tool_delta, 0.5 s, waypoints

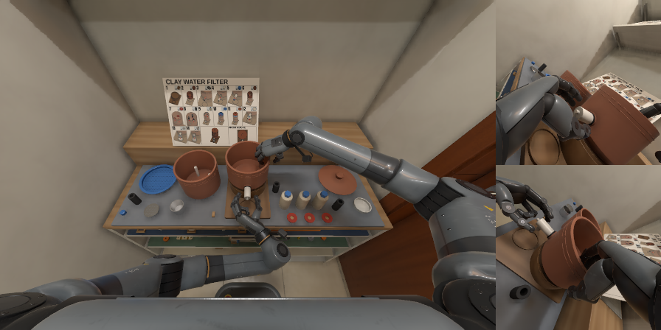R 88 520 460, 0 97 26, -100 0 0, 36, tips 17 20 123, 26 73 125, 6 74 124, -15 73 121. L -2 582 319, 1 0 100, 99 17 -1, 51, tips 17 -13 123, 27 -80 124, 6 -80 125, -13 -40 67. Base. Head 0 50. Camera 710, 0 77 64, 100 0 0

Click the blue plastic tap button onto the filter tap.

R500500500500500500501t500500500i500500500m500501500r500500500 L499491471502497460497t500499500i500501500m500501500r500500500 B500500500 E501500
